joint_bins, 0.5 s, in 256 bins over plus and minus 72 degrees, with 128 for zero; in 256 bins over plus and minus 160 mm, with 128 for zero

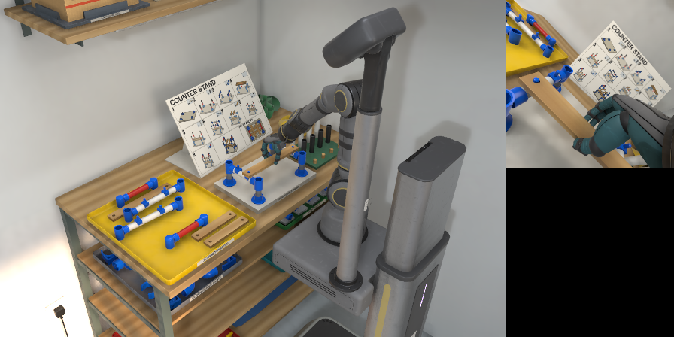R joints -24 -2 -46 135 50 15 -65, 424 -93 112, 2 2 -100, 100 -4 2, 29, tips 13 17 105, 18 59 106, 3 60 106. Torso joints 505. Base. Camera -548 1044 1097, 56 -60 -57, -73 -68 0

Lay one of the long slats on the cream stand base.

138 119 144 125 88 131 170 124 128 124 128 128 132 128 128 132 128 128 128 128 128
